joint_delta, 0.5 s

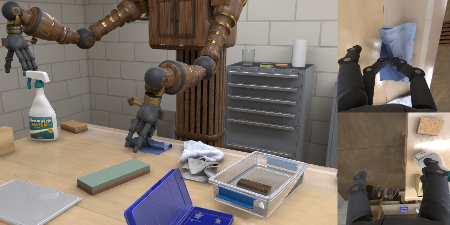R joints 51 23 62 16 -115 -102, 661 -452 256, 0 0 -100, 0 100 0, 126, tips 0 -75 145, 23 74 147, 0 74 147, -23 74 147. L joints 30 -6 66 10 -100 1, 595 127 38, -9 -25 -96, -99 7 8, 0, tips 0 5 144, 23 -78 145, 0 -10 147, -23 -89 140. Torso joints 941. Camera 1570 800 436, -83 -49 -25, -51 86 -1

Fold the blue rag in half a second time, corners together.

R501500498499500500500 L542503417504501514500t500492496i500499500m500514494r500499499
